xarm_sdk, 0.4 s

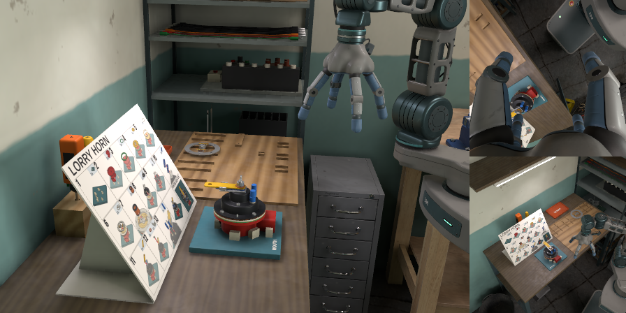R 425 3 283, 0 0 -100, 0 100 0, 160, tips 0 -93 158, 93 0 158, 0 93 158, -93 0 158. Base. Camera 783 1035 582, -10 -93 -36, -99 10 2
arm.set_servo_cartesian([425.4, 3.4, 283.0, -179.9, 0.0, -180.0])
arm.set_gripper_position(850)
arm.move_thumb(0.0, -93.3, 157.6)
arm.move_index(93.1, 0.0, 157.6)
arm.move_middle(0.0, 93.1, 157.6)
arm.move_ring(-93.1, 0.0, 157.6)
base.move(0.0, 0.0, 0.0)

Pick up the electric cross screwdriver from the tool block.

arm.set_servo_cartesian([425.1, 2.1, 283.0, -180.0, 0.0, -180.0])
base.move(0.0, 0.0, 1.4)
